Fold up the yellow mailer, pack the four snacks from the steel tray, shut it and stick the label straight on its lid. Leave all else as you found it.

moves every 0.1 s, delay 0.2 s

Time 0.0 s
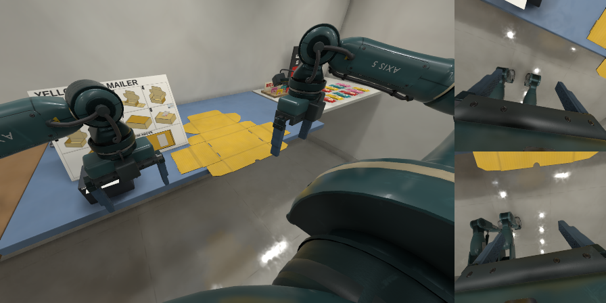C537 R540560338497600500578502562110e605524306 L449577311498600501580501560110e399528253 E461537

hold
R500498500 L500498500
R500493500e500493500 L500493500e500493500
R500486500e500485500 L500486500e500485500
R500480500e500479500 L500480500e500479500
R500475500e499479502 L500475500e500477500
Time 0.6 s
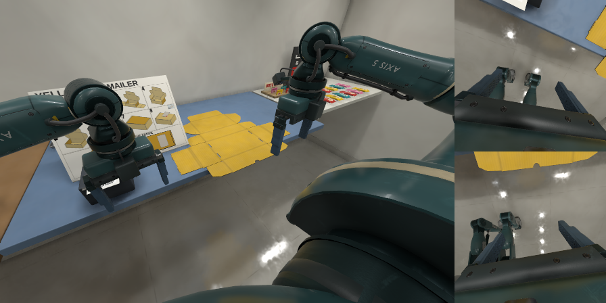C537 R540560338497600500578503562110e605525306 L449577311498600501580501560110e400529253 E461537

R500472500e499479502 L500472500e501475500
R500477500e499480501 L500476500e500478500
R500480500e500480500 L500480500e500480500
R500480500e500480500 L500481500e500480500
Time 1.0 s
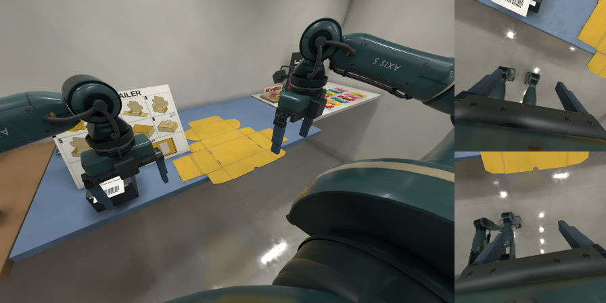C537 R540558338497600500578502562110e605526307 L449575311498600501580501560110e400528253 E461537

R500480500e500480500 L500480500e500480500
R500480500e500480500 L500480500e500480500
R499480500e500480500 L500480500e500480500
R500481500e500481500 L500481500e500481500
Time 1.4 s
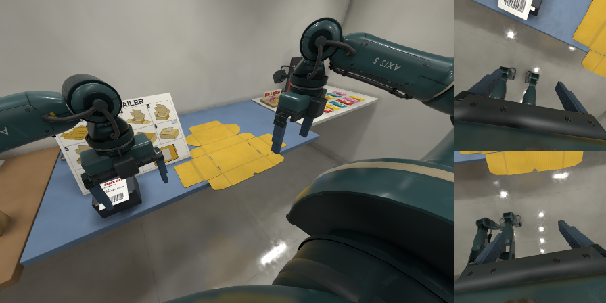C537 R540558338497600500578502562110e605526307 L449575311498600501580501560110e400528253 E461537

R500482500e500481500 L500482500e500482500
R500482500e500480500 L500482500e500482500
R500483500e501479499 L500484500e500482500
R500488500e501480497 L500488500e499484500
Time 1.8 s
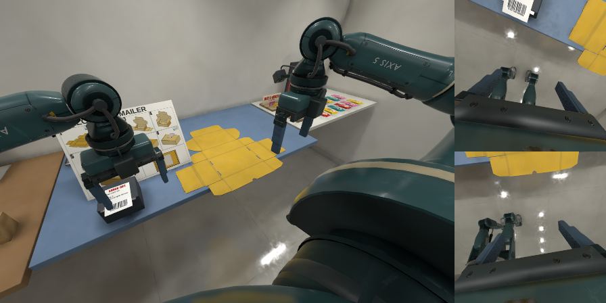C537 R540558338497600500578502562110e605526307 L449575311498600501580501560110e400528253 E461537

R500495500e500487498
Re500496499
hold
hold
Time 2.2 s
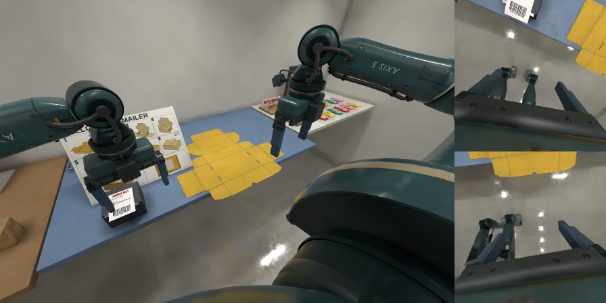C537 R540561338497600500578502562110e605524306 L449578311498600501580501560110e399528253 E461537

hold
hold
L501500500500500499500
L505500499500499497500
L510501499500499494500
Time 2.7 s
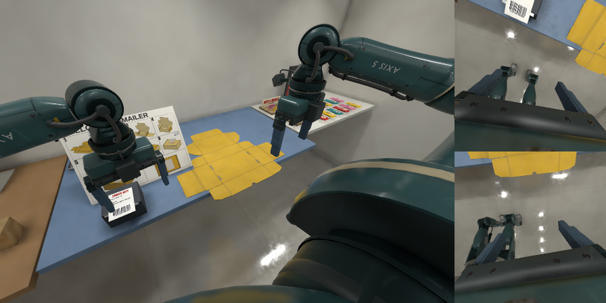C537 R540560338497600500578502562110e605524306 L449577311498600501580501560110e399528253 E461537

L515502499500498491500e498503499
L520502499500497488500e497503498
L525501497500496486500e496504497
L530499497500495482500e495505496
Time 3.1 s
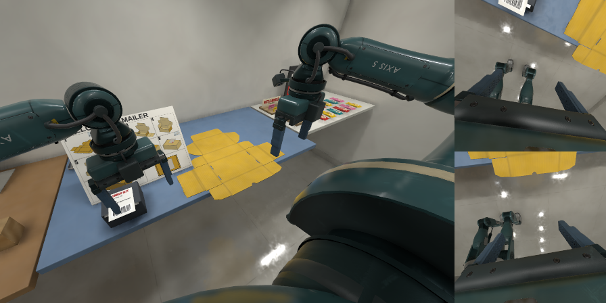C537 R540560338497600500578502562110e605524306 L453578311506600501579495561110e399530252 E461537

L533496497499493479500e494506495
L536492497498491476500e493507494
L539488497497489474500e493511495
Re500499500 L540482498495488471500e492511494
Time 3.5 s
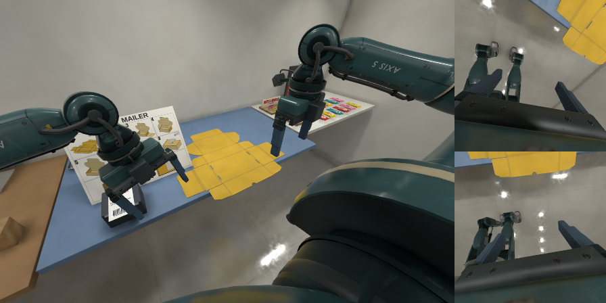C537 R540560338497600500578502562110e605524306 L465577310530595502570476567110e397531251 E461537

L538475499494486469500e493511494
R500500500 L535470502492483468500e491512491
L530464505489481466500e491514491
L524459509487480464500e491515492
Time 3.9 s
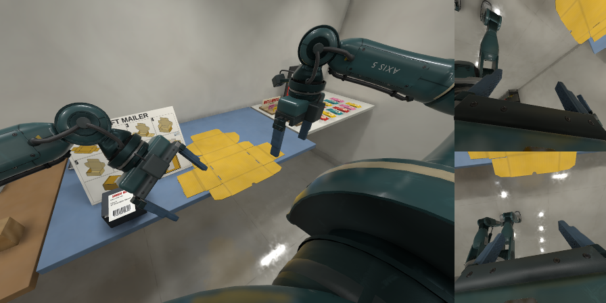C537 R540561338497600500578502562110e605524306 L481569309566575505543457580110e394536249 E461537

L515456514484478463500e491514490
L505458519482476464500e492514490
L495461523479475464500e491515488
L484466527476474464500e492516488
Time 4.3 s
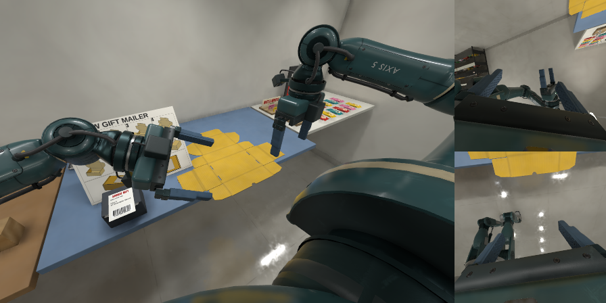C537 R540560338497600500578502562110e605524306 L491553313591536519495464593110e391541245 E461537

L473475531474473464500e492517487
L465486532472473465500
L458499530470473467500
L453512527468472468500
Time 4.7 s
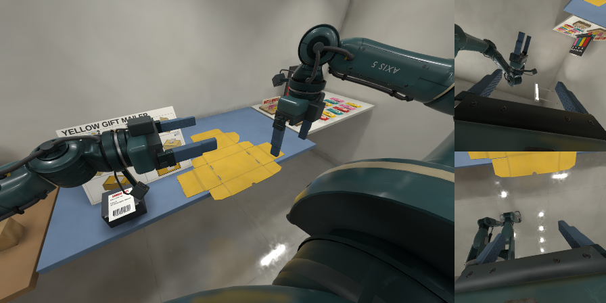C537 R540560338497600500578502562110e605524306 L484539324587499549451512587110e387547240 E461537

L451526522467472470500e494515486
L451539515466473472500e495517486
L452550506465474475500e495516485
L456557496464474477500e495512486
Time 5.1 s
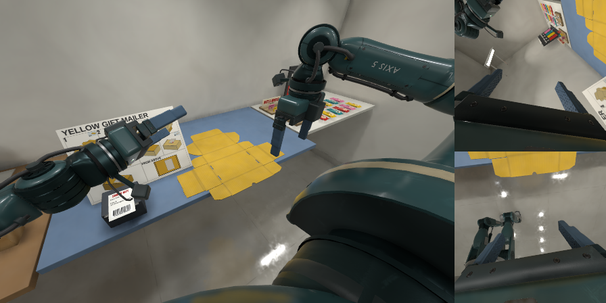C537 R540560338497600500578502562110e605524306 L465544335557495582444571543110e384553234 E461537

L461562485464475480500e496510487
L466565475464476483500e496510486
L472564465465478486500e497509487
L478560457466480488500e497508487
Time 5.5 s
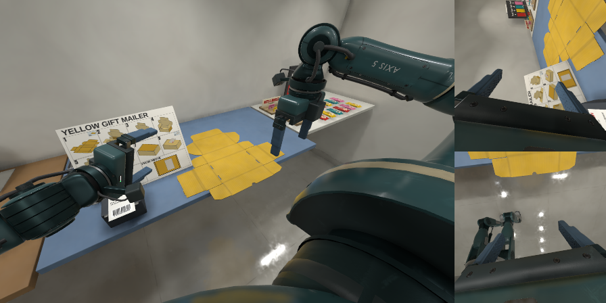C537 R540560338497600500578502562110e605524306 L447568333527528592469593481110e382558228 E461537

L482556451466481490500e498507489
L486549448468483493500e497505489
L489541446470486495500e499507490
L492534445472488497500e499506491
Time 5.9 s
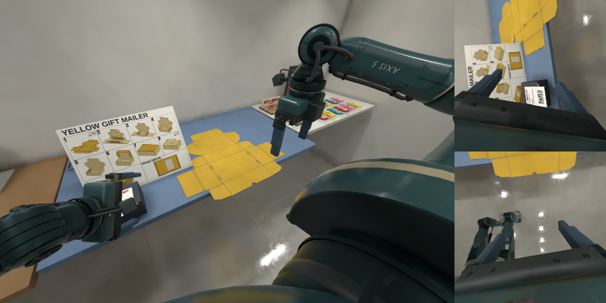C537 R540560338497600500578502562110e605524306 L437594314510567573500574432110e381562222 E461537

L494527447474490498500e499504492
L495521451476491499500e499504493
L496516456479493500500e500504494
L497511462483495501500e500503495
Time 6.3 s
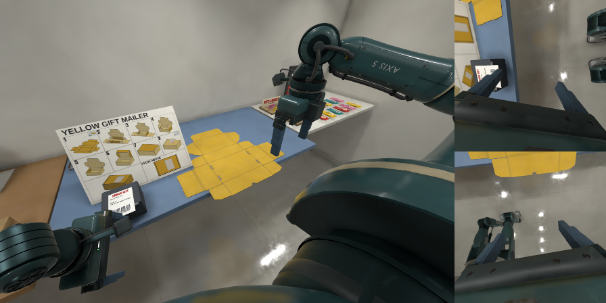C537 R540560338497600500578502562110e605524306 L434608290504591541518540410110e380565217 E461537

L497507468485496501500e499502496
L497505474488497501500e500502497
L498503481491498500500
L499502488495499500500
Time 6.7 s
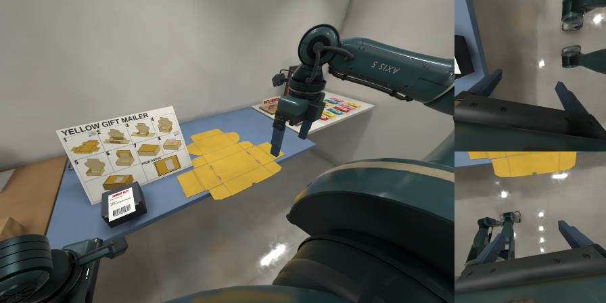C537 R540560338497600500578502562110e605524306 L432613273501599516526515405110e380566214 E461537

L500501495
L500500499499500500500
hold
hold
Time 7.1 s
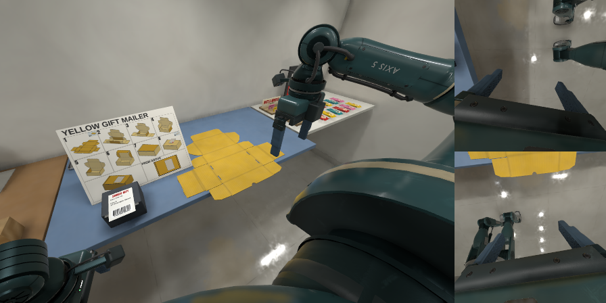C537 R540560338497600500578502562110e605524306 L432614267500600507528507404110e380567213 E461537

hold
hold
R497501499499501502500
R491504497497503504500
R485506494494505507500
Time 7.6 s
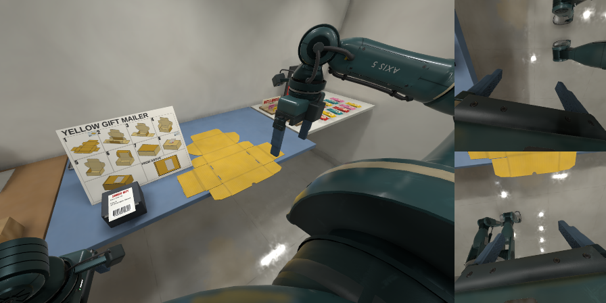C537 R540560338497600500578503562110e605524306 L432614267501600507528506404110e380567213 E461537

R478507492491507510500
R472507489489510512500e496513510
R466507486486512513500
R460505483482514515500
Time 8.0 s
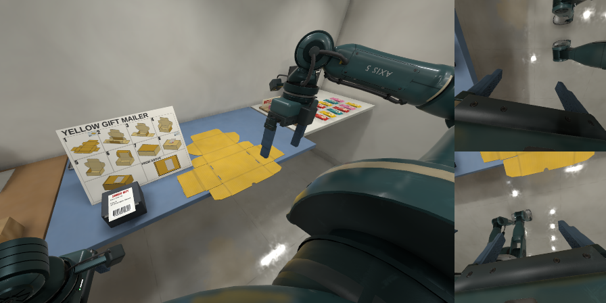C537 R532563335485598491582518554110e605526308 L432614268501600507528506404110e380567213 E461537

R456502481477517516500
R452497478472520515500e491518515
R448491477467521514500
R446485478463522512500
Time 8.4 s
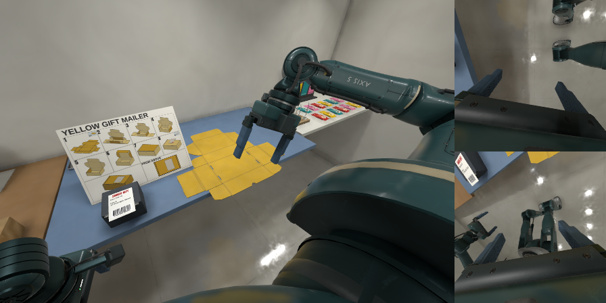C537 R515566327460586470584548524110e602532313 L432614268501600507528506404110e380567213 E461537

R446479479457523509500e485520518
R446474482452523506500e484519518
R446471488447523501500e481519518
R447470494442521496500e476520519
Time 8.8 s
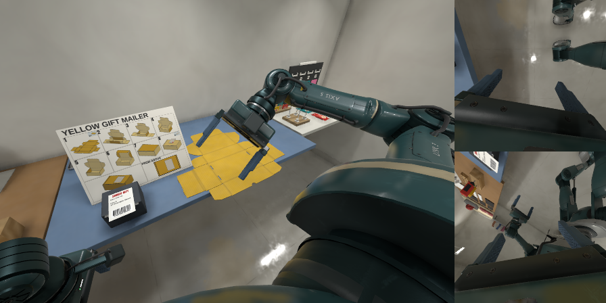C537 R492559317435553446575556465110e596542321 L432614268501600507528506404110e380567213 E461537

R447471501438519492500e473518519
R446475508435518488500e471517518
R444482516432516484500e468515518
R443492522430514481500e466514517
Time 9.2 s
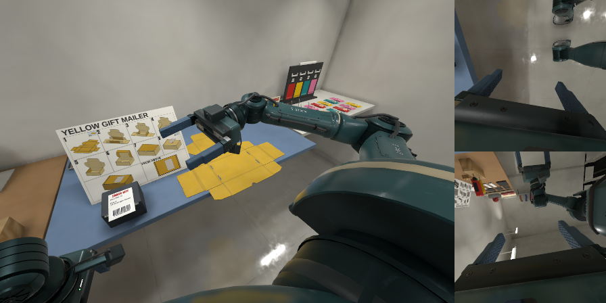C537 R470546313419508441558496419110e586550329 L432614268501600507528506404110e380567213 E461537

R444505527431514478500e465512515
R448518527436514477500e468511512
R453530526441514476500
R459540522446514474500
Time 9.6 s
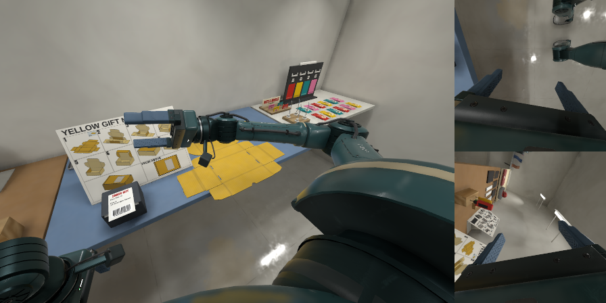C537 R445543322407485465529414459110e572556336 L432614268501600507528506404110e380567213 E461537

R466547517452515473500
R474552511457515473500
R482556504461515472500e475505504
R490556497466513472500
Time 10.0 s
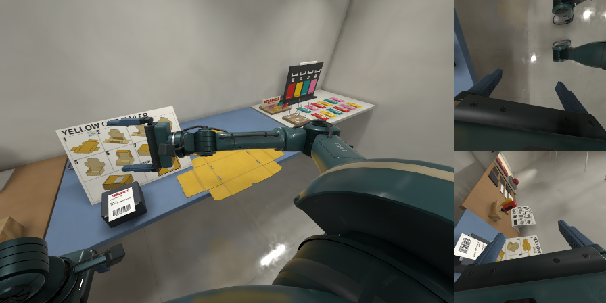C537 R428559331401506490492405531110e559558340 L432614268501600507528506404110e380567213 E461537

R497555490469512472500
R503551486473511472500
R509548481476509472500
R513542479480508474500
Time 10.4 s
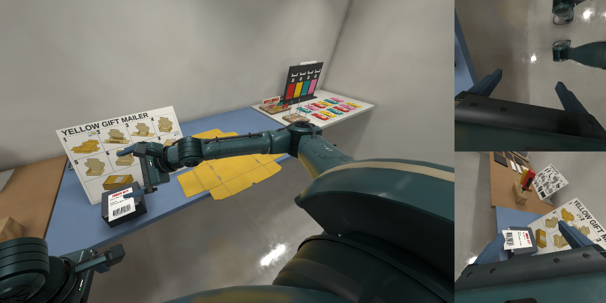C537 R424583330410543497470441575110e550560342 L432614268501600507528506404110e380567213 E461537

R516536478483507476500
R517530479486506478500
R517524481488505480500
R516519483491504483500
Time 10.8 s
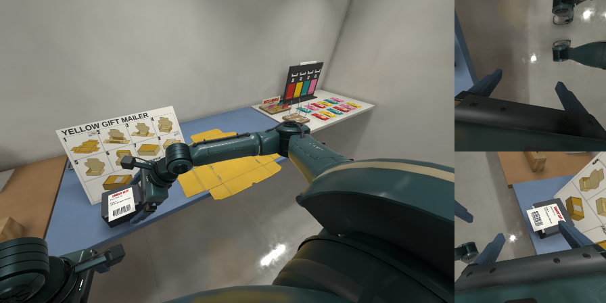C537 R429601322430571490464478591110e542560342 L432614268501600507528506404110e380567213 E461537

R514514486493503486500
R511510489495502489500
R507506493496501493500e495496501
R504503496
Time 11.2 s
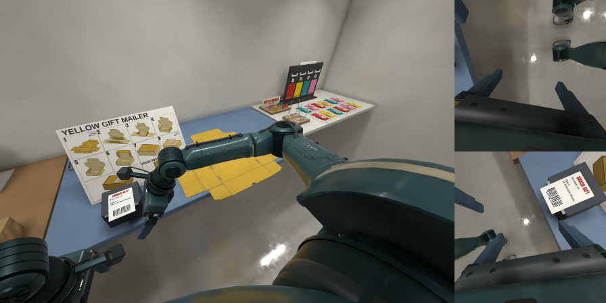C537 R435609316448584483467498594110e538560342 L432614268501600507528506404110e380567213 E461537

R501501499500500499500
hold
R500500500
hold
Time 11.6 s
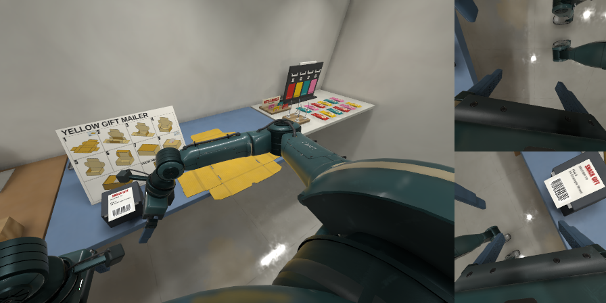C537 R437610314452586482467502595110e536558343 L432614268501600507528506404110e380567213 E461537

hold
B500498500
B501496501
B501494501
B501492502
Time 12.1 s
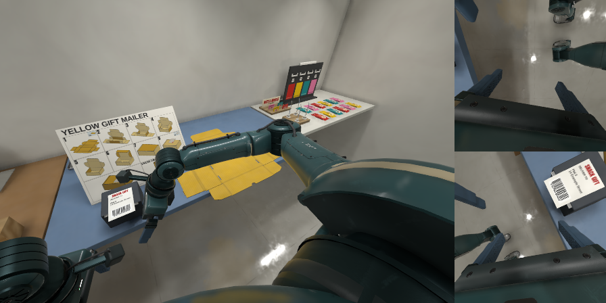C537 R437610314452586482467502595110e536558343 L432614268501600507528506404110e380567213 E461537

B501489502
B502486503
B502484503
B503482504
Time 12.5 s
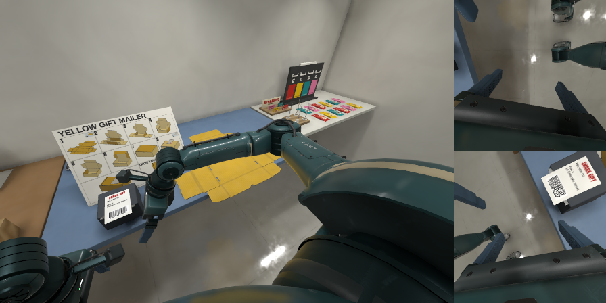C537 R437610314452586482467502595110e536558342 L432614268501600507528506404110e379567213 E461537

B503481504
B503478504
B503476505
B504474505
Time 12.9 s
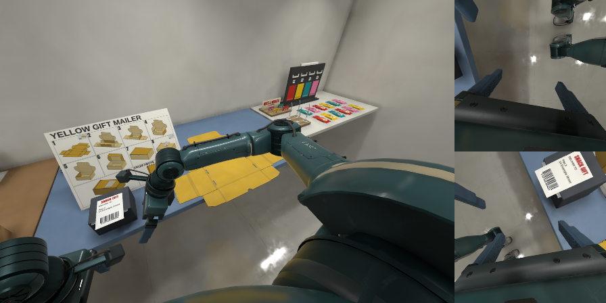C537 R437610314452586482467502595110e536558342 L432614268501600507528506404110e379567213 E461537

B504473506
B504471506
B505469506
B505467506
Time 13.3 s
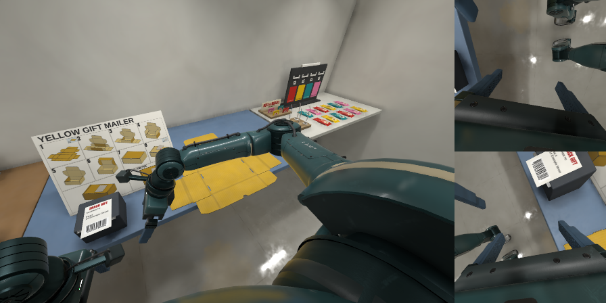C537 R437610314452586482467502595110e536558341 L432614268501600507528506404110e379567212 E461537

B505466507
B505465507
B505464507
B506463508
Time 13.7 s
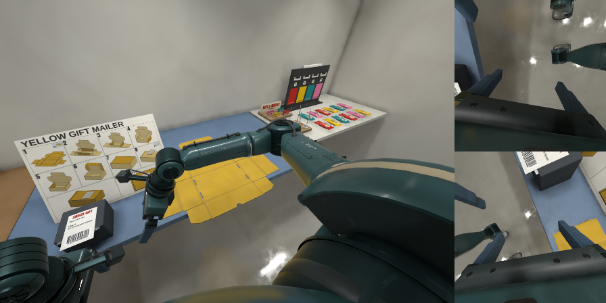C537 R437610314452586482467502595110e535558341 L432614268501600507528506404110e378567212 E461537

B506462508
B506460508
B506460508
B506460508
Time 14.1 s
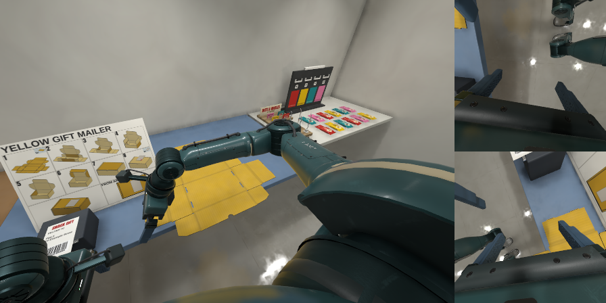C537 R437610314452586482467502595110e535558341 L432614268501600507528506404110e378567212 E461537

B506460508
B506459508
B506459509
B506458509
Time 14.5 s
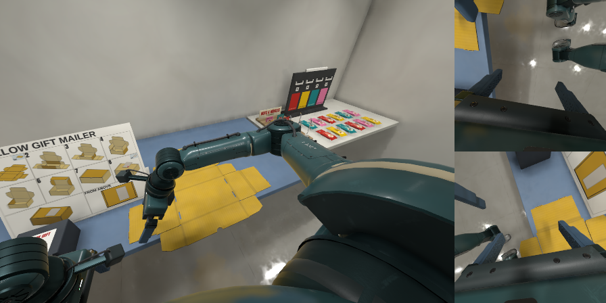C537 R437610314452586482467502595110e535558341 L432614268501600507528506404110e378567212 E461537

B506459508
B506460508
B506460508
B506460508
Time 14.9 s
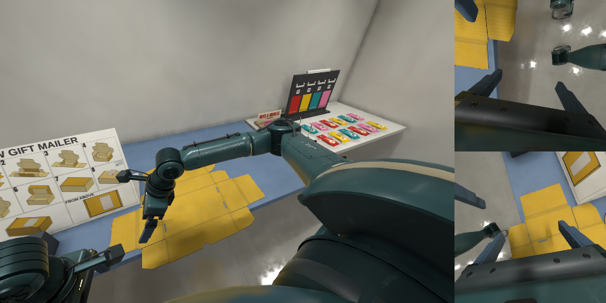C537 R437610314452586482467502595110e535558341 L432614267501600507528506404110e378567212 E461537

B505461508
B505462508
B505463507
B506464507
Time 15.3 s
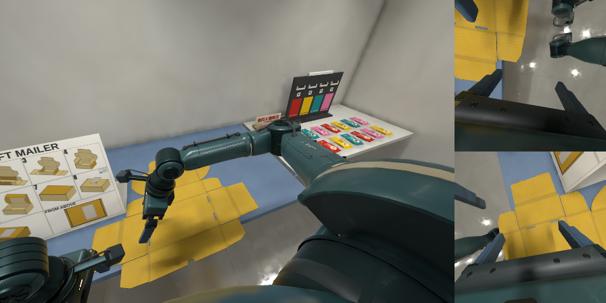C537 R437610314452586482467502595110e535558341 L432614267501600507528506404110e378567212 E461537

B506465507
B505467507
B504469506
B504470506
